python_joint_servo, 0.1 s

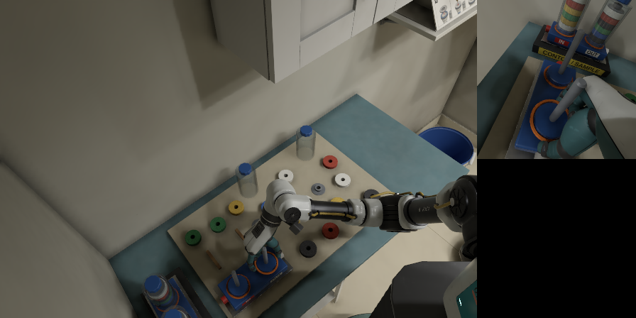R joints 6 25 107 54 -82 -14, 435 -234 920, -15 26 -95, 86 51 0, 45, tips 16 5 124, 15 85 125, 6 45 63, -10 42 56, -22 42 51. Torso joints 446. Base. Camera 372 165 1965, 12 -59 -80, -99 -5 -12
arm.servo_j([0.112, 0.428, 1.867, 0.935, -1.424, -0.241])
arm.gripper.move(0.045)
arm.move_thumb(0.016, 0.005, 0.124)
arm.move_index(0.015, 0.085, 0.125)
arm.move_middle(0.006, 0.045, 0.063)
arm.move_ring(-0.010, 0.042, 0.056)
arm.move_little(-0.022, 0.042, 0.051)
torso.move(0.446)
base.move(0.000, 0.000, 0.000)

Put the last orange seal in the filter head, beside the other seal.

arm.servo_j([0.114, 0.441, 1.892, 0.946, -1.436, -0.217])
arm.gripper.move(0.052)
arm.move_thumb(0.016, -0.002, 0.124)
arm.move_index(0.015, 0.094, 0.125)
arm.move_middle(0.006, 0.045, 0.064)
arm.move_ring(-0.011, 0.042, 0.057)
